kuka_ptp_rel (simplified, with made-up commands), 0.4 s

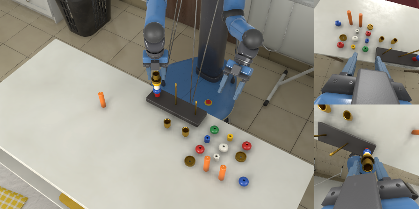R joints -40 52 49 0 -100 0, 561 186 152, 0 0 -100, 64 -77 0, 46. L joints 46 -4 122 27 -82 -34, 453 459 149, 70 9 -71, 13 -99 0, 54. Torso joints 667. Camera 1276 889 1217, -44 -44 -78, -67 74 -4

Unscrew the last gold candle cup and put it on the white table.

R: PTP_REL {A1 0.25, A2 -0.28, A3 0.45, A4 0.00, A5 -0.19, A6 -0.27}
R: GRIP(38.0)
